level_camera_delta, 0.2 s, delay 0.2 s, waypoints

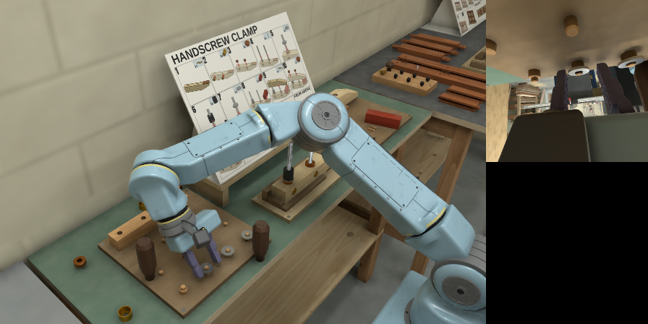R -79 632 559, 38 87 -32, 65 -1 76, 37. Base. Camera 665, 0 57 82, 100 0 0

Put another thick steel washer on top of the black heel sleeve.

R501502501500499500463 B500500500
